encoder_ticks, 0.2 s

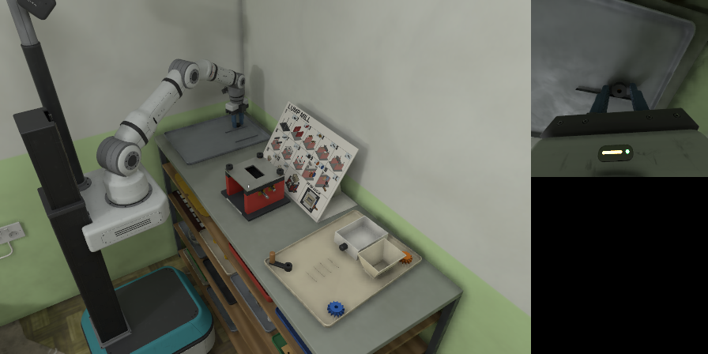R joints -26 62 58 0 60 -79, 700 306 22, 0 0 -100, 97 25 0, 37. Torso joints 493. Base. Camera -183 -1237 1018, 45 66 -60, 83 -56 0
1757,2751,2713,2048,2729,1148,37,493,0,0,2048

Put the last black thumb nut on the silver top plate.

1757,2751,2712,2048,2729,1148,0,493,0,0,2048
